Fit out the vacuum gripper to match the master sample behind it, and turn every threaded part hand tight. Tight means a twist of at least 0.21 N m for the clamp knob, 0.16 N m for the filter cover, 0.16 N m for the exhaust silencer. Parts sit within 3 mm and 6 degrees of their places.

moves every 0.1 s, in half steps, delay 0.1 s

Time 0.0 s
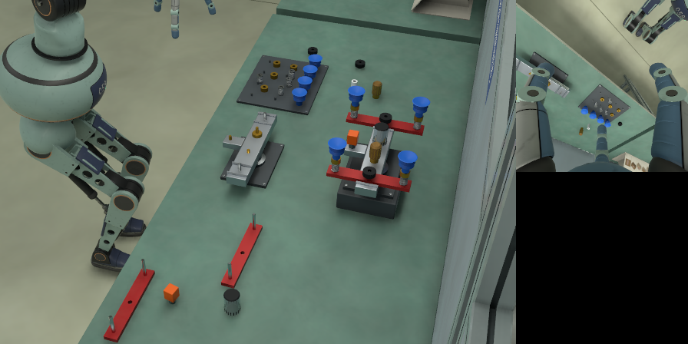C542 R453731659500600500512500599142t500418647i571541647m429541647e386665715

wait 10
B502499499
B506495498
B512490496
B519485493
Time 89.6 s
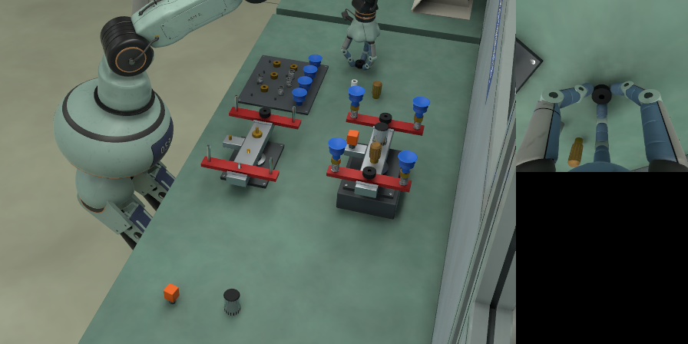C542 R578801713500600500600500504028t500478646i519511646m481511646e498717684

Rt500504500i496498500m504498500
Rt500503499i496498498m504498498
Rt500510495i487493493m513493493
R500500500t500516491i479488487m521488487
R500496500t500518490i477486485m523486485
R498488499t500517491
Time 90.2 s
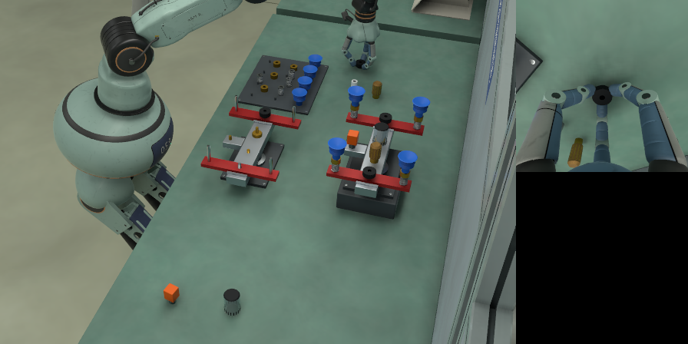C542 R578801713500600500600500504023t500481645i517510646m483510646e498717684

R495478493500498500500t500517492i478487486m522487486
R488468480500494500500
R474460459500492500500
R461454441500490500500
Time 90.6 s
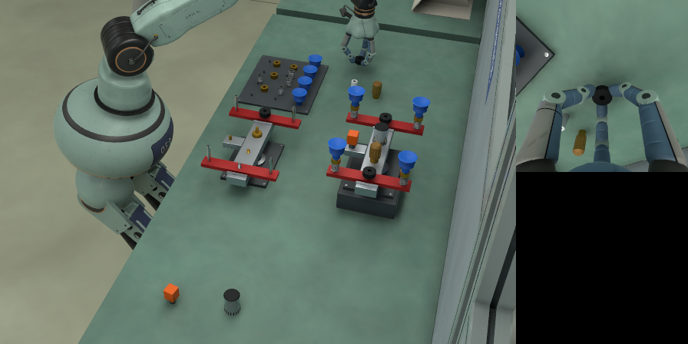C542 R575795708500600500600500507022t500481646i517510645m483510646e495709681

R449452424500488500500
R441454410499486502500
R436458406499484502500
R435458405499484502500
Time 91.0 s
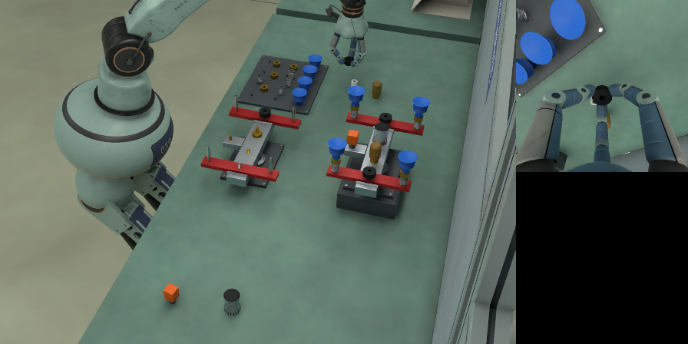C542 R562785690501600500598499518022t500481646i517510645m483510646e484690669

R432460406499482502500
R433462404499482502500
R435466405499482502500
R435468403499480502500
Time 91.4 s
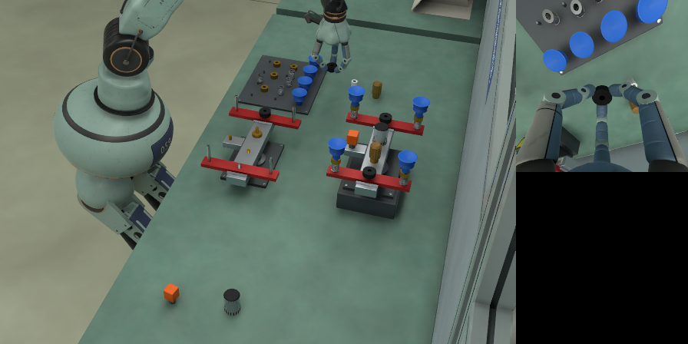C542 R550777671501600500596499530022t500481646i517510645m483510646e473679662

R437472404499478502500
R435474403499478502500
R434474402499478502500
R432474401498478504500
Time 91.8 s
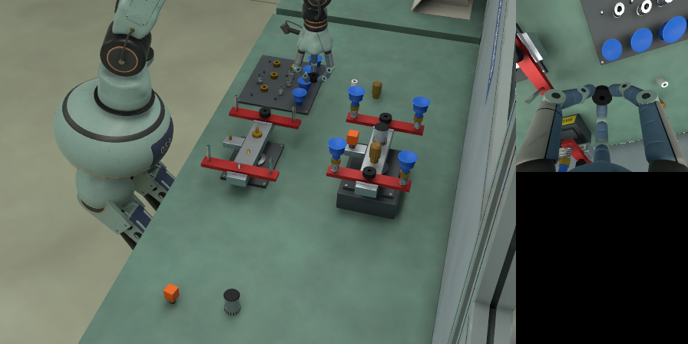C542 R534771647501600501588499547022t500481646i517510645m483510646e456668653

R432478401498478504500
R435482400499478502500
R435484400499480502500
R433484400497480501500
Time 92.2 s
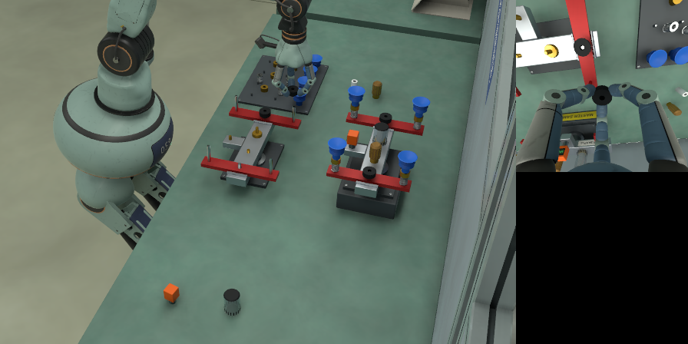C542 R519766625500600501580499561022t500481646i517510645m483510646e445664650

R433488400497480501500
R433490400499480502500
R434496402499482502500
R435504400499484502500
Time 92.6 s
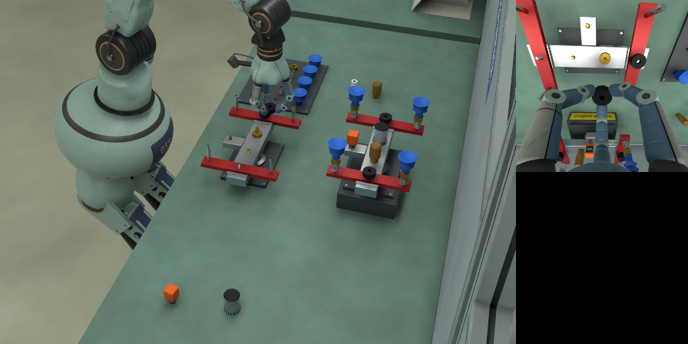C542 R506764606500600501571499571022t500481646i517510645m483510646e441663648

R434516398497484501500
R437526404497486501500
R449538424499488502500
R467546447499490502500
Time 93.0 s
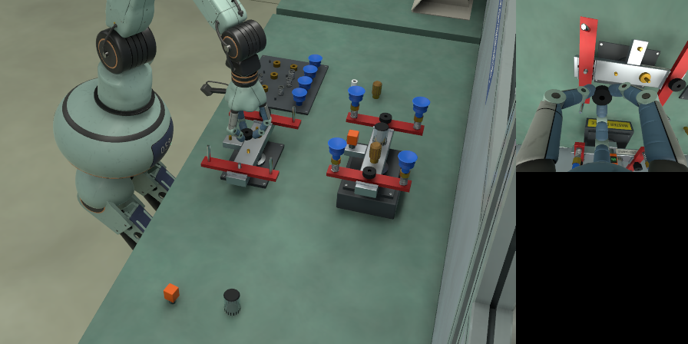C542 R492768585501600501562499578022t500481646i517510645m483510646e441664643

R483540468497492501500
R494528486497494501500
R499518497
R500512500
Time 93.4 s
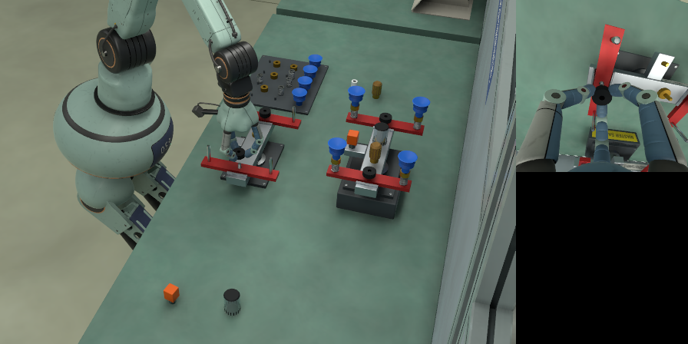C542 R489777579500600501558500582022t500481646i517510645m483510646e445667637

hold
Ri479487487
hold
hold
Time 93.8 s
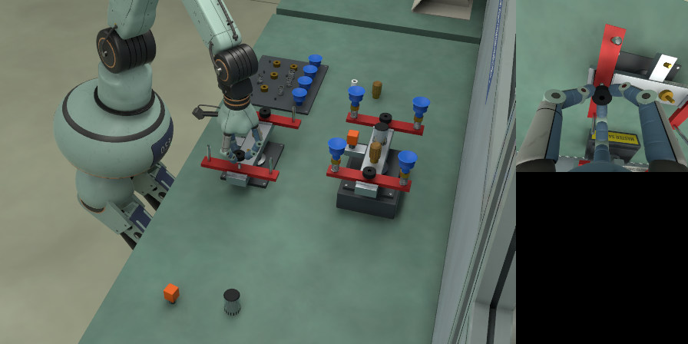C542 R489777579500600500558500582022t500481646i517509645m483510646e445667637

R500506500
R500510500
R502510501
R502510501
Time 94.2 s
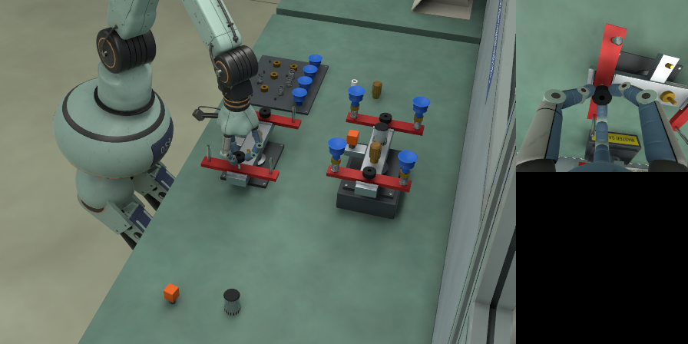C542 R489779579500600500558500582022t500481646i517509645m483510645e445667636

R500510500
R499508497
R501508498
R500510500
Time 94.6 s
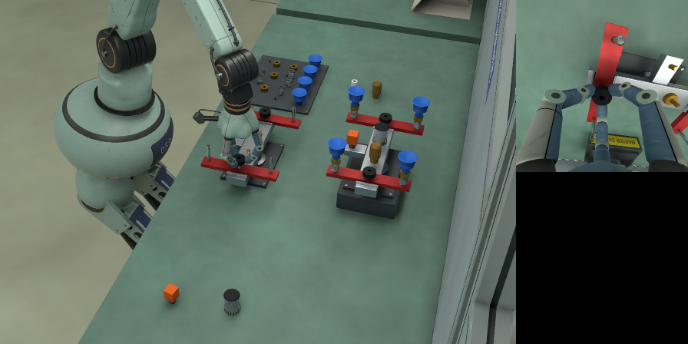C542 R489781579500600500558500582022t500481646i517509645m483510645e446668635

R500508500
hold
R500500500
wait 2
R500500500500510500500t500518491i478488488
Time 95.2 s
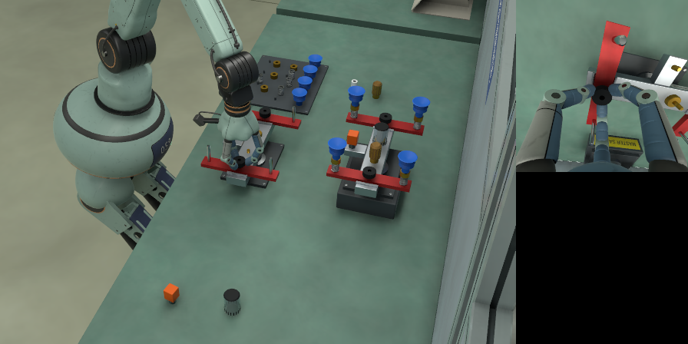C542 R489782579500600500558500582022t500481646i517509645m483510645e446668635

R500500500500524500500
R500502500500542500500
R500502500500560500500
R500502500500586500500
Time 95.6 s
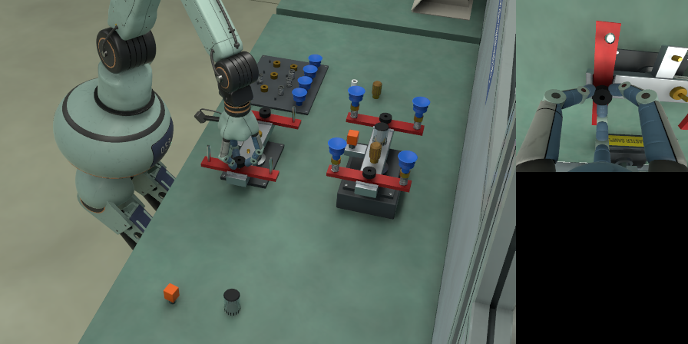C542 R489782579500600500576500565022t500481646i517509646m484510645e446668635

R500502500500606500500
R500502500500614500500
R500502500500618500500
R500502500500616500500
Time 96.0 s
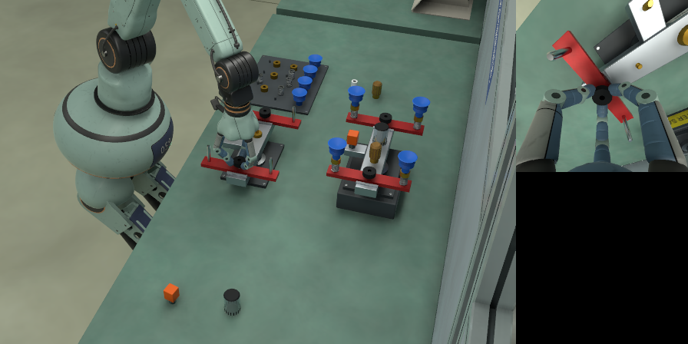C542 R489782579500600500600500501022t500481646i517509646m484510645e447668635

R500502500500616500500
R502502501500616500500i477489487m521486487
R502502501500618500500
R500500500500616500500
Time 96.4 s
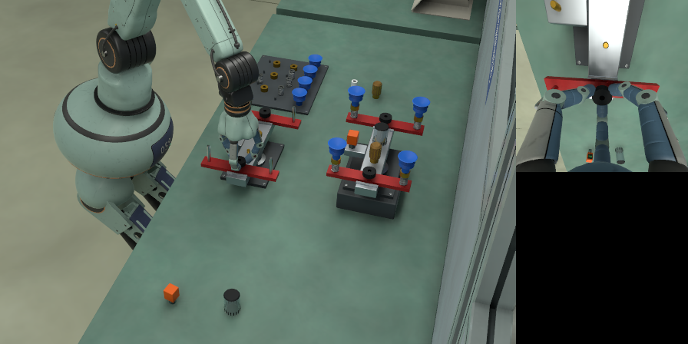C542 R489782579500600500564500423022t500481646i517509646m483510645e447668635

R500500500500616500500
R500502500500616500500
R501502498500618500500
R501500498500616500500
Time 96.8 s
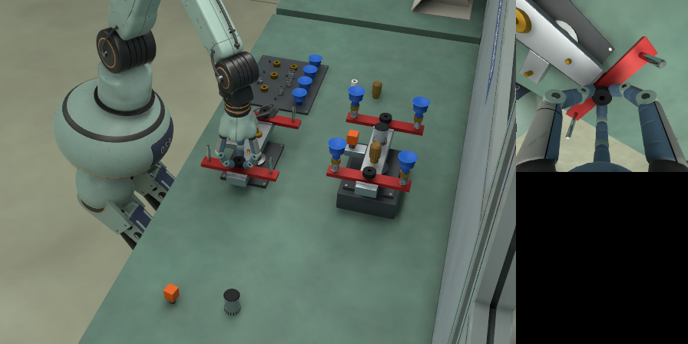C542 R489782579500600500470500404022t500481646i517510646m483509646e447668634

R500500500500618500500
R500502500500616500500
R500502500500616500500
R500502500499616502500
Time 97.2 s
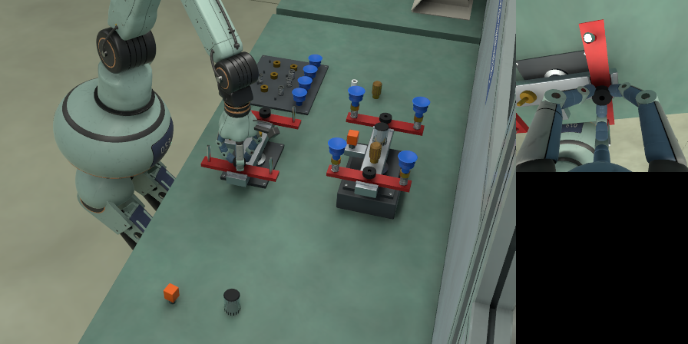C542 R489782579500600500412500453022t500481646i517510646m483509646e447668634

R500502500499616502500
R500502500500618500500
R500500500500610500500
R500500500500568500500
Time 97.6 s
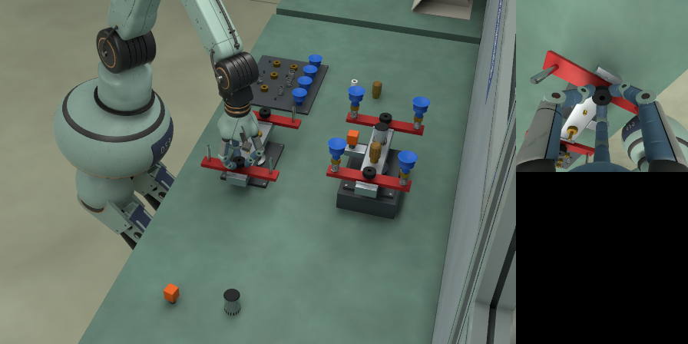C542 R489782579500600500413500549022t500481646i517510646m483509646e447668635

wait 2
R500502500500500500500
Rt500514493i484491491m518490490
Rt500505498i494497497m506497497
R500502500499498502500t500499500i501500500m499500500
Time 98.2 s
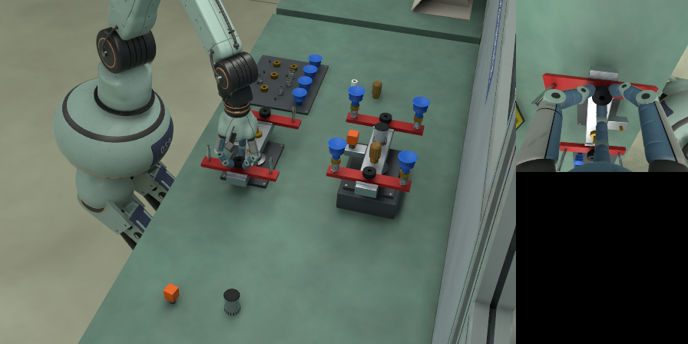C542 R489782579500600500424500565023t500480646i517510646m483510646e447668635

R500502500499496502500t500497500i502502500m497501500
R500502500500490500500t500495500i504502500m496502500
R500500500500472500500t500493500i506503500m495503500
R500500500500450500500m496503501
